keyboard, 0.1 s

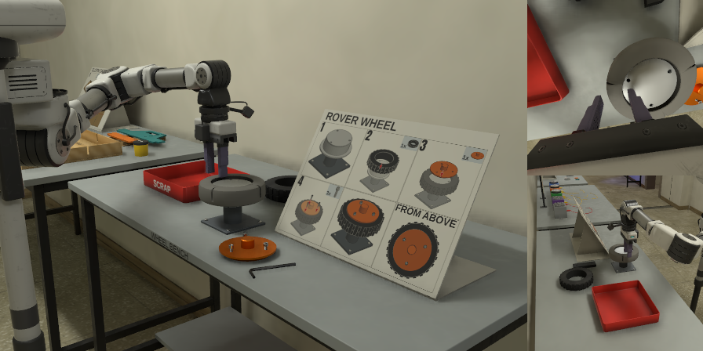R -114 320 1277, 1 100 0, 62 -1 -79, 44. Base. Camera 438, 0 25 97, 100 0 0

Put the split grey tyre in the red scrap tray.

> f2
